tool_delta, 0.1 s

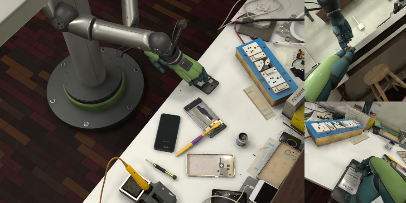R 79 1328 923, 14 95 27, 81 5 -59, 43, tips 15 8 124, 15 87 125, 6 44 74, -10 40 66, -22 39 60. L -15 1441 1005, 51 71 -49, -51 71 49, 29, tips 55 -104 74, 27 -143 97, 4 -153 102, -18 -145 98, -40 -123 85. Camera 2104, -5 85 52, 100 6 0

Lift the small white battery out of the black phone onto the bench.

R501498499500500500485t500500500i501491500m500500500r500500499l500500500 L500499501499500500499t500500500i500500500m500500500r500500500l500500500
